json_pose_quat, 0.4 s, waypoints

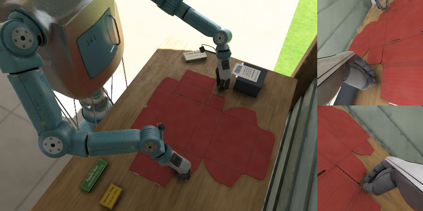R 552 -216 794, 0 0 -100, 100 -1 0, 2, tips 15 38 124, 21 54 125, 4 55 125. L 558 247 795, 0 0 -100, -64 77 0, 4, tips 15 -37 124, 21 -55 125, 4 -56 125. Base. Camera 635 -551 1689, -26 52 -81, 90 44 0
{"right": {"position": [0.552, -0.216, 0.794], "rotation": [0.002, -0.709, -0.705, -0.001], "gripper": 0.002, "thumb": [0.015, 0.038, 0.124], "index": [0.021, 0.054, 0.125], "middle": [0.004, 0.055, 0.125]}, "left": {"position": [0.558, 0.247, 0.795], "rotation": [0.001, 0.340, -0.940, 0.001], "gripper": 0.004, "thumb": [0.015, -0.037, 0.124], "index": [0.021, -0.055, 0.125], "middle": [0.004, -0.056, 0.125]}, "base": [0.000, 0.000, 0.000]}

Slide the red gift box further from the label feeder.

{"right": {"position": [0.551, -0.215, 0.793], "rotation": [0.001, -0.709, -0.705, -0.001], "gripper": 0.000, "thumb": [0.016, 0.042, 0.123], "index": [0.021, 0.052, 0.124]}, "left": {"position": [0.556, 0.247, 0.791], "rotation": [0.001, 0.339, -0.941, -0.001], "thumb": [0.015, -0.037, 0.125], "index": [0.021, -0.056, 0.126], "middle": [0.004, -0.056, 0.126]}}
